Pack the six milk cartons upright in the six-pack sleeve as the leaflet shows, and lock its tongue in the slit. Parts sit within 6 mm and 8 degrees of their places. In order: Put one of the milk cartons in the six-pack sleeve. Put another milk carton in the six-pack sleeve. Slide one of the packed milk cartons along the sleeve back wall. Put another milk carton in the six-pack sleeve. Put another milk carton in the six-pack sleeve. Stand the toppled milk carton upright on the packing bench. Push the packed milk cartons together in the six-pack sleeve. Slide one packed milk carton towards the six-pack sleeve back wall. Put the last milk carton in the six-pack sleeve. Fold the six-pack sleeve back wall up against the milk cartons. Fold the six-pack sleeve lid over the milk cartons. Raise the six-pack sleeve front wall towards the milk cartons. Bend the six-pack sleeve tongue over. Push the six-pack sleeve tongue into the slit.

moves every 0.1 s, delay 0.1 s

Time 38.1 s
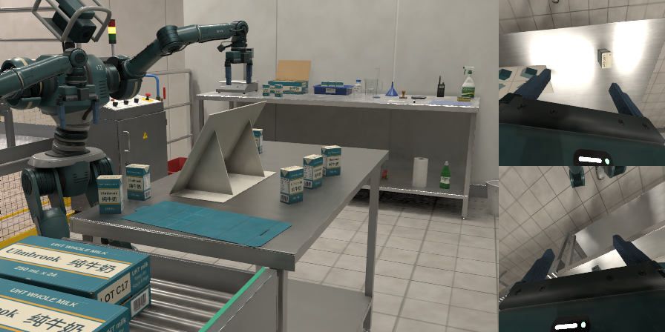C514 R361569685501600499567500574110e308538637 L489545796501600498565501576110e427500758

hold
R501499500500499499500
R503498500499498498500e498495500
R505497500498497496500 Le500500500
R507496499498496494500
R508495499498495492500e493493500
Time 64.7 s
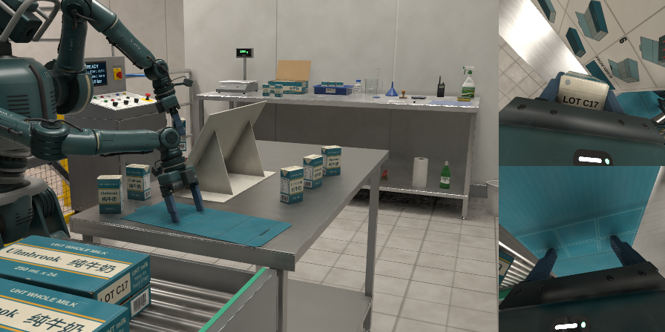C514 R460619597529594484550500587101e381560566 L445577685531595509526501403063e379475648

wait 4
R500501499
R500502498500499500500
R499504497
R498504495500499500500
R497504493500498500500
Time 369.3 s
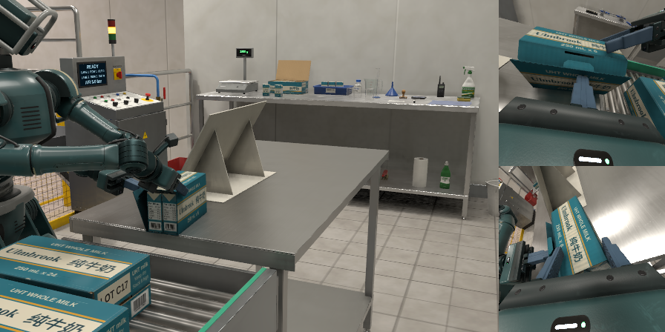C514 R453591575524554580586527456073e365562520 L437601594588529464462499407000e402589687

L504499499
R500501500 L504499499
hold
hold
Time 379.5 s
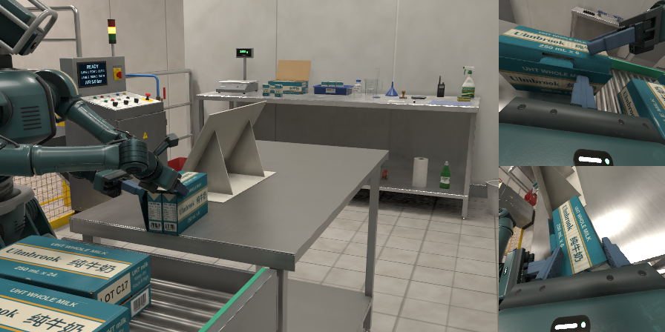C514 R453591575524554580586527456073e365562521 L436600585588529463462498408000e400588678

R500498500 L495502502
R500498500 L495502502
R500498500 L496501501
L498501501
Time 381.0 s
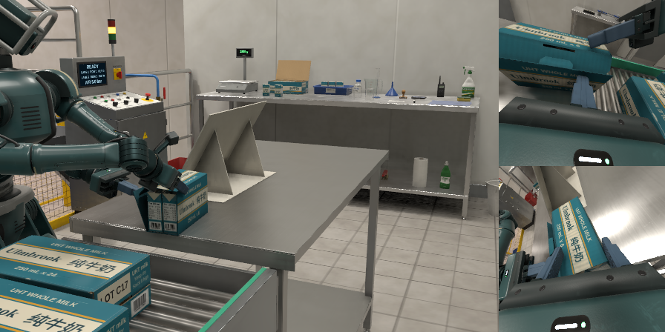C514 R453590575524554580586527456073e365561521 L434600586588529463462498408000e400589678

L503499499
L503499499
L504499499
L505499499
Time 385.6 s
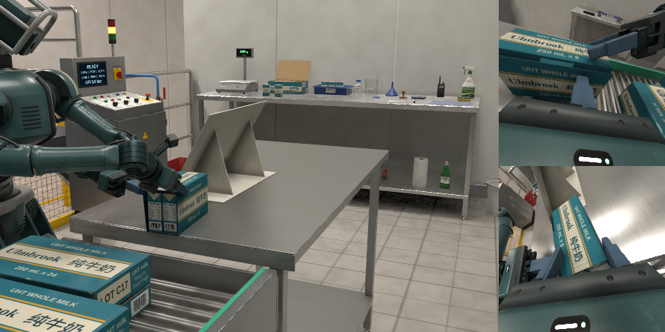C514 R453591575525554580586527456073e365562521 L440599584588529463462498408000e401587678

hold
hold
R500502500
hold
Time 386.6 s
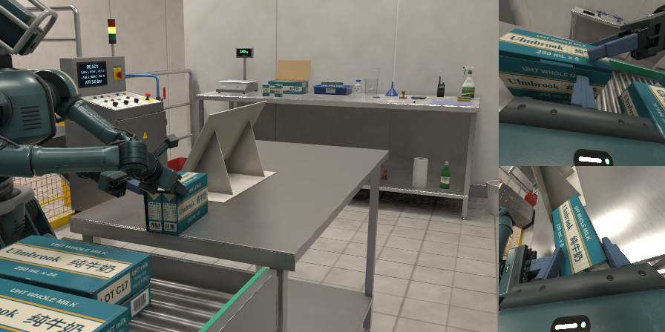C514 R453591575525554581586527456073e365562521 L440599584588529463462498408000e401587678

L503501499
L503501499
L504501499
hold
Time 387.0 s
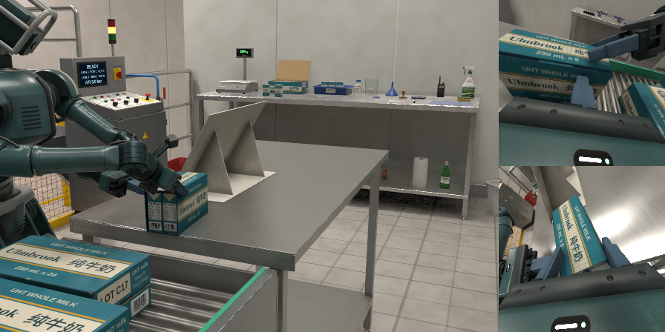C514 R453591575525554580586527456073e365562521 L441599584588529463462498408000e401587678

L505501499
hold
L505501499
hold
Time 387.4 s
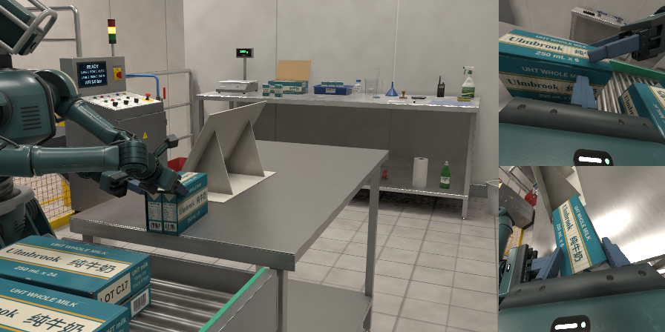C514 R453591575525554580586527456073e365562521 L441599583588529463462498408000e401587678

R501501500 L501501500
hold
hold
hold
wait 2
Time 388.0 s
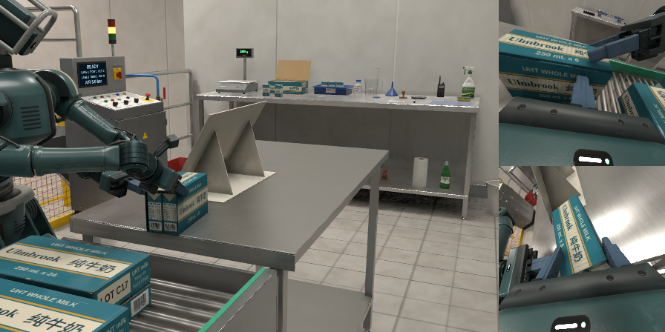C514 R453591575524554581586527456073e365562521 L441599584588529463462498408000e401587678

R501498499500500500505 L496500501
R501494498500500500506 L491499503
R501489497 L485498505
R500486496500500499507 L481497508500500500514
R499486492 L480496512501501501508
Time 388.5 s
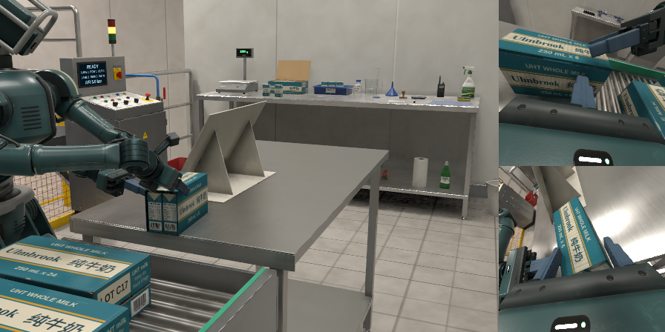C514 R454589574524554581586527456079e365561521 L438599585588529463462498408000e401588678

R496485488500500500508 L482494517502502503516
R494486484 L489492525503503505500
R492487483500500500507 L496490531503505506525
R492489482500500499500 L499489533504506507500
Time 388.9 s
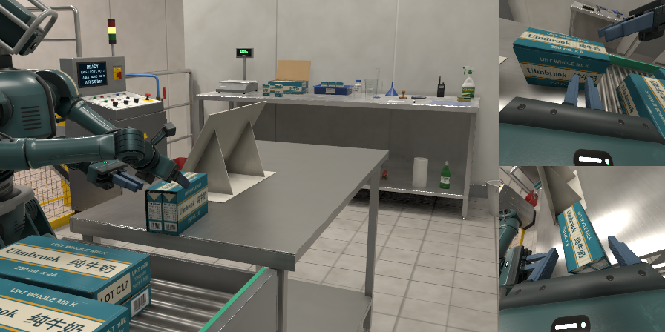C514 R452583568524554581586527456098e363558518 L430596594585535461458499409022e403588688

R492491482500499498500 L500489534504506507521
R492496483500498496500 L500490533504506507500
R492500485499497494504 L501491533504506507521
R492502486499497493500 L503492533505507506500
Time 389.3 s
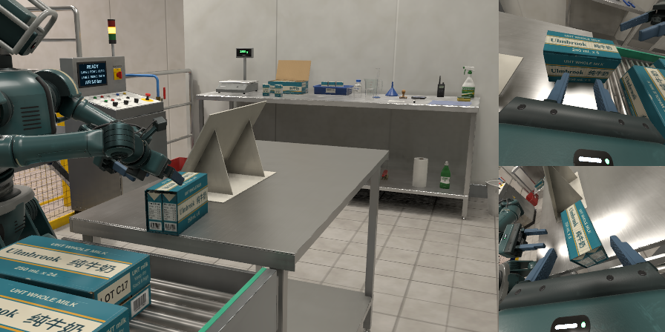C514 R449580561525553581587523457104e359558516 L430592608577545455450499413052e406583704

R492502486499497493500 L505494533505509505523
R491502486499496493500 L507496532504510505500
R491502486499496493503 L508497532504510505522
R492502486500497493500 L508497531504510505500
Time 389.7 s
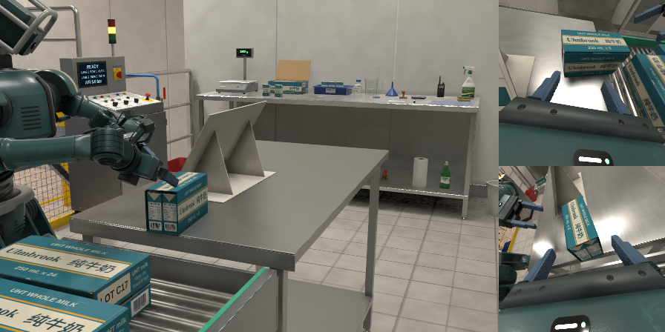C514 R445580555527551582592513462108e355559514 L432589622567554449439500421084e404576724

R493502486500497493500 L508497530504510505517
R494501488499497494500 L507497526504509504500
R495500491499498495500 L506498522503507503507
R496501493500499496500 L505499516502505502500
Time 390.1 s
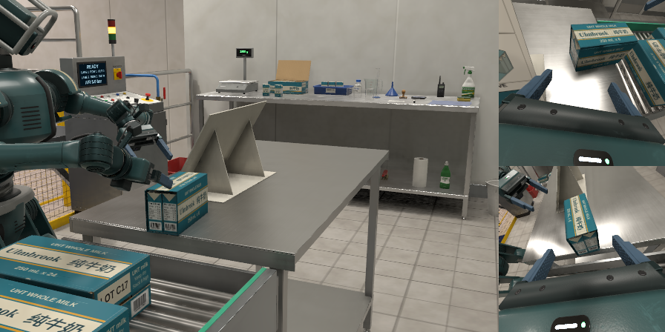C514 R442581550528549582594504466108e352559513 L434588633556561444429500430110e399568739

R497501495500499497500 L504499511501504502500
L502500505
L501500502
R500500500
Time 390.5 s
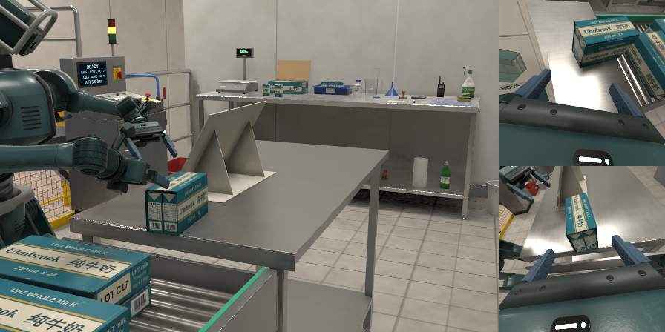C514 R441581548529548583594500467108e351559513 L436588637552563442426499433110e397566743

L500500500501500500500
hold
hold
hold
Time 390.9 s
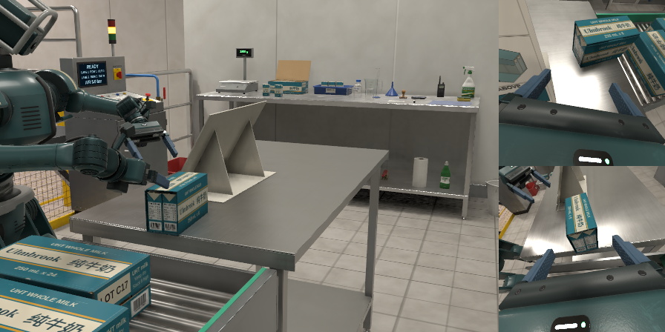C514 R441581548529548583594500467108e351559513 L436588637552563442426500433110e397566743

hold
hold
hold
hold
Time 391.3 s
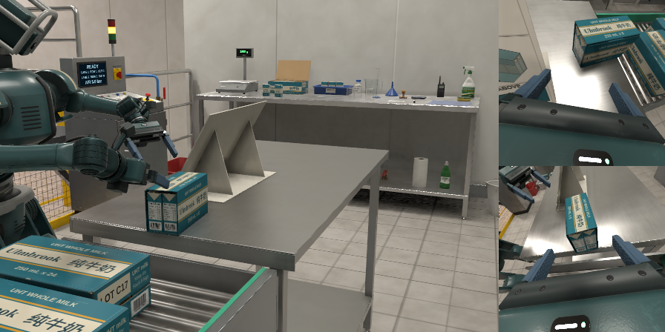C514 R441581548529548583594500467108e351559513 L436588637552563442426500433110e398566743

hold
hold
hold
hold
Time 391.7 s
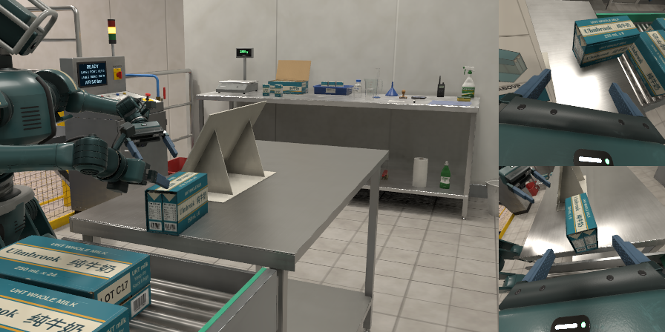C514 R441581548529548583594500467108e351559513 L436588637552563442426500433110e398566743

done
